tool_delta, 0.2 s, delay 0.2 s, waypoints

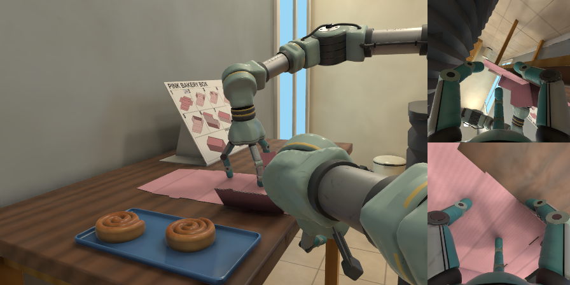R 91 244 855, 13 98 14, 95 -8 -31, 105, tips 0 -60 147, 51 30 147, -54 31 146. L 196 239 529, 41 55 72, -67 73 -17, 61, tips 0 39 147, 33 -19 147, -33 -19 146. Base. Camera 1067, -1 18 98, 100 4 0

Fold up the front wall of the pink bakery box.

R499500506501501500485t500500500i484494501m511498502 L533537545524483500501t500500501i499500500m501500500 B499499500
